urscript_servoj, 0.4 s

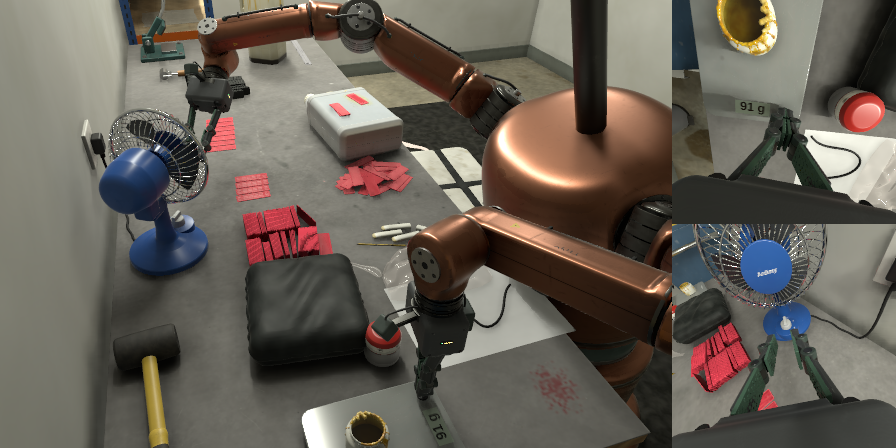R joints 136 70 -145 47 -162 -73 -89, 846 -407 151, 39 73 -56, 88 -47 1, 26. L joints 128 89 -94 133 110 -81 60, 564 260 49, 0 0 -100, -13 -99 0, 0. Torso joints 98. Camera 837 687 727, -23 -76 -60, -96 29 0
servoj([2.3715, 1.2144, -2.5350, 0.8217, -2.8277, -1.2784, -1.5589]) # right
rq_move(207) # right
servoj([2.2361, 1.5473, -1.6430, 2.3263, 1.9163, -1.4129, 1.0534]) # left
rq_move(255) # left
set_torso([0.098])

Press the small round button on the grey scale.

servoj([2.3708, 1.2138, -2.5345, 0.8203, -2.8277, -1.2792, -1.5583]) # right
servoj([2.2072, 1.5457, -1.6577, 2.3408, 1.8786, -1.3824, 1.0618]) # left
